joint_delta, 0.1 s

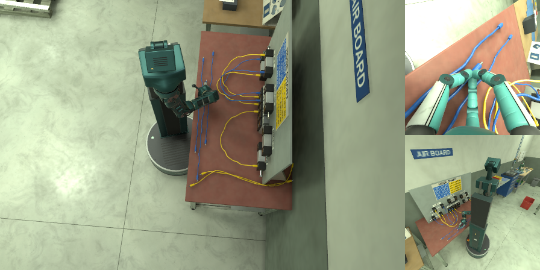R joints -110 5 72 39 -92 -11, -189 283 19, -72 24 -65, -5 92 38, 0, tips 0 -8 154, 6 3 152, -9 5 154. Torso joints 811. Base. Camera 805 -21 2122, -29 9 -95, 22 98 3

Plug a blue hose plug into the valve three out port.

R500496520500488511499t500510496i492495496m510494494
